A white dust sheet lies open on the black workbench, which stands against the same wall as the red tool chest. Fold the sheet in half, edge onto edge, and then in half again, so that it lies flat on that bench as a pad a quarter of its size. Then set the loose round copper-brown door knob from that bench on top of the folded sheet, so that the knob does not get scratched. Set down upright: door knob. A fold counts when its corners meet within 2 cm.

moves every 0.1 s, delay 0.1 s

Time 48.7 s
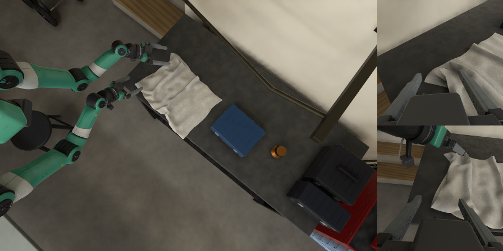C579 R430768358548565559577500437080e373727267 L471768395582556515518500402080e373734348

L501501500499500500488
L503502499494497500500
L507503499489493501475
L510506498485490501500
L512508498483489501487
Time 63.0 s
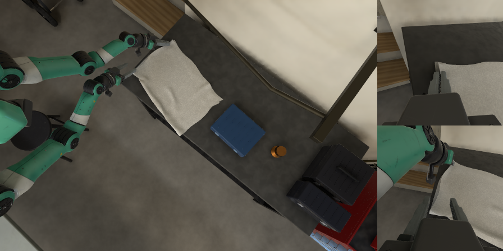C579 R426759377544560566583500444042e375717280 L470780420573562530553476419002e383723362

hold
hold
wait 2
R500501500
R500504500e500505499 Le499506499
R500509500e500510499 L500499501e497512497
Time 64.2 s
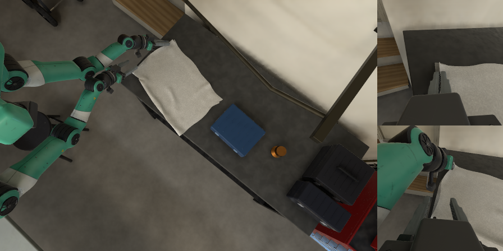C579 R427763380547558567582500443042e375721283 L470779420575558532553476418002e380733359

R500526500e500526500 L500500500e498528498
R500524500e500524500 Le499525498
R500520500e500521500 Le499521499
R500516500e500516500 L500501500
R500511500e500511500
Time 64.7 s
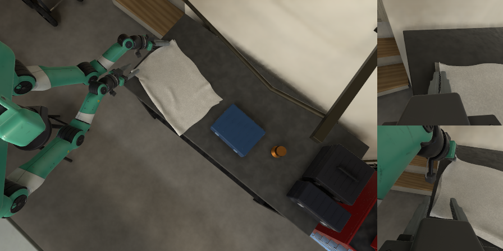C579 R427772380547558567582500443042e375728283 L470780420575558532553476419002e379742359

hold
hold
hold
hold
R500505500
R500510500500500499500
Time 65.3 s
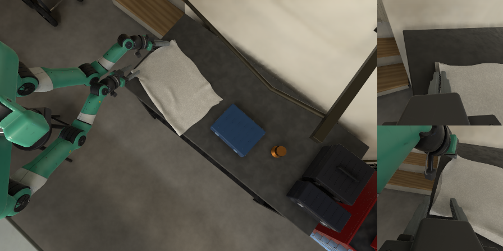C579 R427774380547558567582500443042e375731283 L470780420576557531553476418002e379744359

R500514500
R500515501500500498500
R501515501
R500515501499500499500
R500512500499500499500
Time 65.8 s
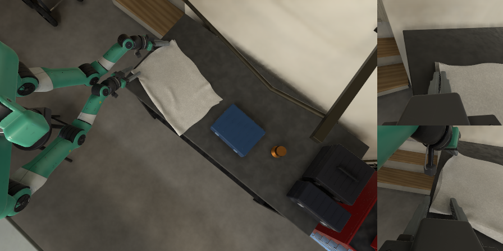C579 R427780381548557567582498443042e375729284 L470780420576557532553476418002e379744359

hold
L500500500
hold
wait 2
R500502500
R500503500500500500490
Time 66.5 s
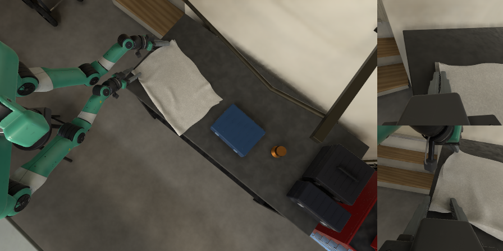C579 R427782381549557566582497443042e376728285 L470780420576557531553476418002e379744359

R502505499500500500490
R503506497500500500490
R505507495500500500490 L500500500
R505507494499500501490
R506507493499500501490
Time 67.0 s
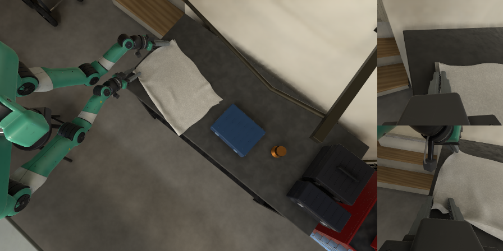C579 R428782381549556567582498443033e376728285 L470780420576557532553476418002e379744359

R506506492
R505506492498500501490
R505505491498501501490
R506506491498501501490
R505506492498501501492
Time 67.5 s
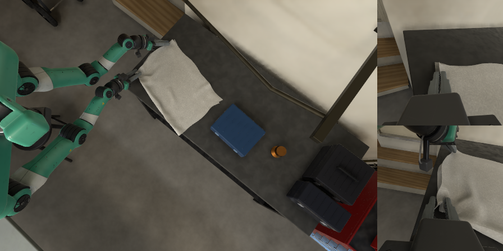C579 R430782379548556567582498443016e377729284 L470780420576557531553476418002e379744359

R504505493498500501492
R502506495498500500495
R501506495498500500495
hold
hold
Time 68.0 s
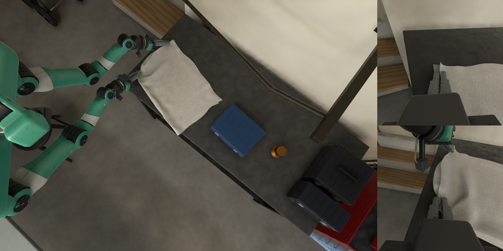C579 R431782378549556567582497443006e378730283 L470780420576558531553476418002e379744359

hold
R499505496
R500501497 L500499500500499500500
R501496498
R502492500 L501498501
R503488503 L503498502500500501500
R504488506500500501490 L505498504499500502500
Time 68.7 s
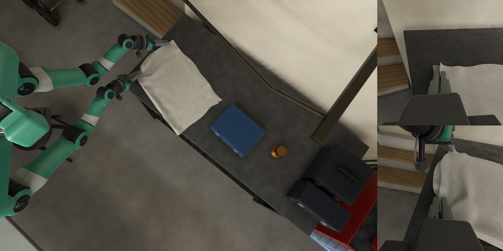C579 R432781378548557566582497443004e378730283 L470779420575558532553476419002e380744359

R505490507 L506499505499500504500
R504493505 L506502505498500504500
R503496503 L505503504499500504500
hold
L502502501
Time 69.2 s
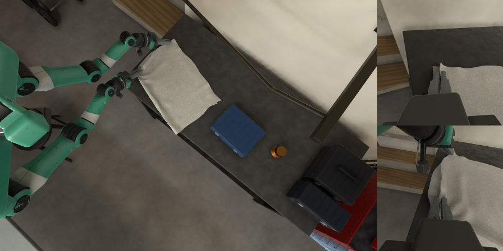C579 R433778380548557566582497443004e379727285 L472779422573561531554476419002e383741361

hold
hold
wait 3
L500500501499500500515
L500500501499500500514
hold
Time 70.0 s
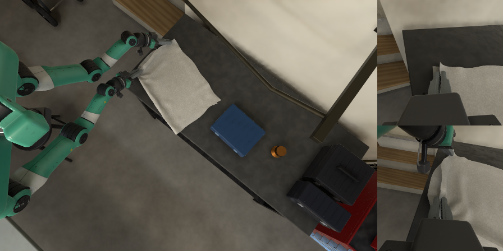C579 R433778380548557567582497443004e379726285 L473780422572562531554477419002e384740362

hold
hold
hold
L501499501503502501514
L502496502507506503500
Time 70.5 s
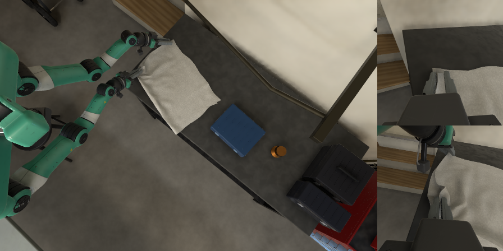C579 R433778380548557566582497443004e379726285 L473780422572562530554476419016e384740362

L504495504511511505530
L507496504512513507500
L508500504511514508500
L508505502508513507500
L506509500505510506500
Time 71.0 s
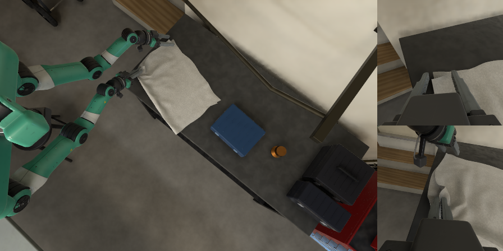C579 R433778380548557566582497443004e379726285 L475779424572564528543491410048e386736365

L503511500
L501509500
L500506500500501501500
hold
L500501500
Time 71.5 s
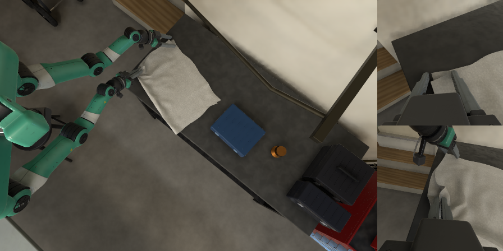C579 R433778380548557566582497443004e379726285 L476782424571566525537496407048e388734367

hold
hold
R501497502503500499500 L499498498501497501503
R503494503505501499500 L497495497503495501500
R505492505 L494495494504495500500
R506491506503500500500 L491497493504496500495
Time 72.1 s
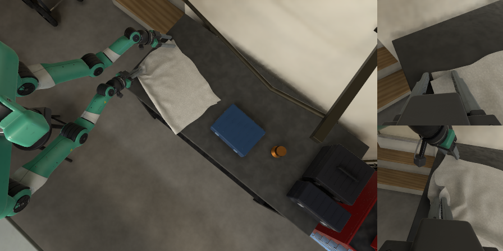C579 R434777380549555568582498443004e379727285 L476781423570566528540497408051e387736364

R506492507 L492501494504498500500
R505494507 L495503497504499501500
R504496505 L498504498
hold
hold
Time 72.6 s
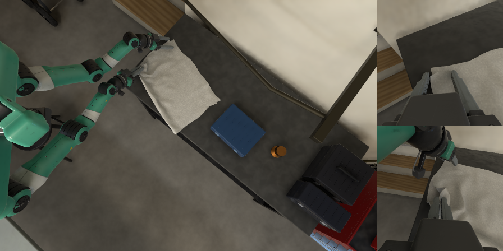C579 R436774383548554569582500443004e381722288 L473782421568565533542502409046e385740361

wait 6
L500501500
hold
hold
L502500502
L504501503
L505501504
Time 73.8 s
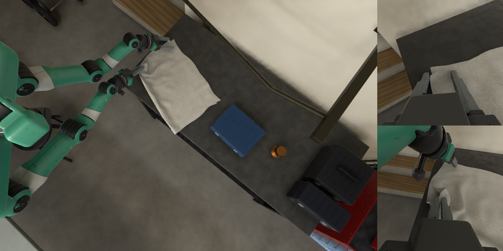C579 R436774383548554569582500443004e381721288 L473782422568565533542502409046e385739361

L506501505
L506501505
L507500505
L507501505
L506501504
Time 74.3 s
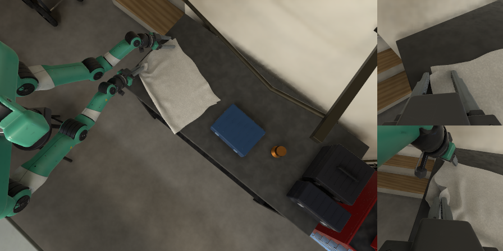C579 R436774383548554569582500443004e381721288 L476782423568565533542502409046e388737363

hold
hold
hold
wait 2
L500500500503500501500
L500499499506500503492
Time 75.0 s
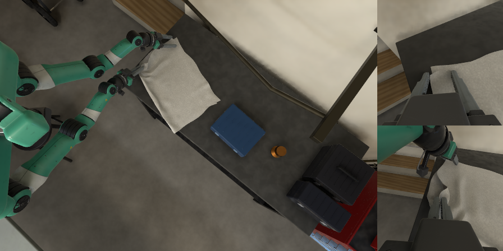C579 R436774383548554569582500443004e381721288 L477782424569565533542502409046e389735364

L501499498507500503500
L501500497506500503490
L502500496505500502490
L502500495505500502490
L502500495504500502494
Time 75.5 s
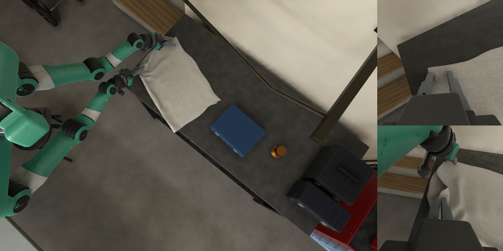C579 R436774383548554569582500443004e381721288 L477782423567564538542510410026e389737361

L502501495504500502490
hold
hold
hold
hold
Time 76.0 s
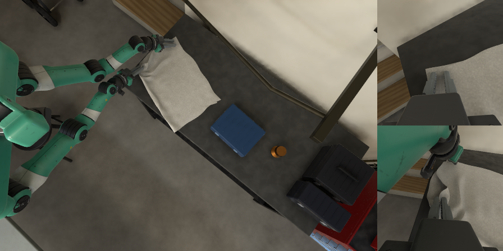C579 R436774383548554569582500443004e381721288 L478782422565564540541514410015e389737360

L492498499498504497500
L485494498496508494505
L477491497493510490500
L475489496491510488506
L475489495489505486500
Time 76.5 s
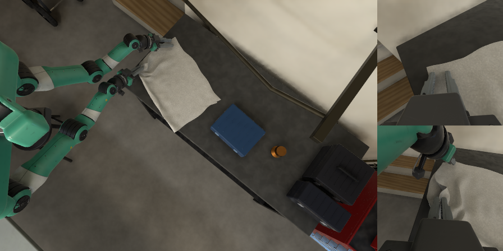C579 R436774383548554569582500443004e381721288 L472780421573561531535506406022e383742361

L475490496488499486500
L476491496487494485500
L476492497486492485503
L478492496485491485500
L478493496485491486500
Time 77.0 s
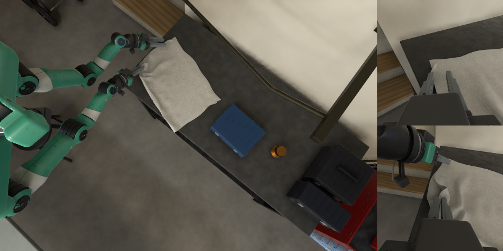C579 R436774383548554569582500443004e381721288 L464777420582552526538486408025e374747359

L480494495485491486500
L481496493485491486500
L482498492484490487500
L483500490482491489505
L483501489481491491500
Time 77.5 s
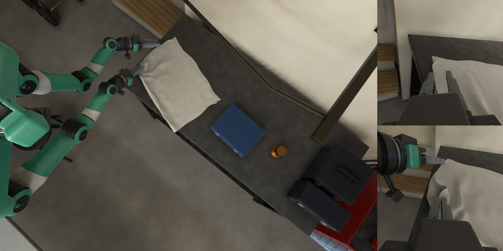C579 R436774383548554569582500443004e381721288 L456775417587542527544461419025e366752353

L484503488481491492503
L485505487481491492500
L486507486482491493500
L490505490486494495500
hold
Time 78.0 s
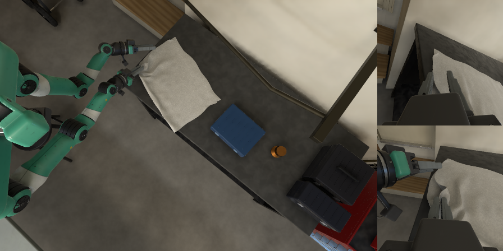C579 R436774383548554569582500443004e381721288 L450776413588539528547438437028e361755347

hold
hold
hold
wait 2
L485499489505501499508
L473498478509503499500
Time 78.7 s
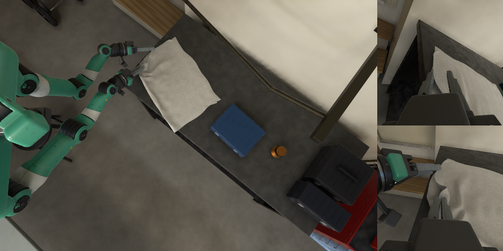C579 R436774383548554569582500443004e381721288 L450777412588539527547434441028e359756345

L470501470509503500500
R499500499 L480503470507503501497
L497504478503503502500
L509504486501503503491
L516504494
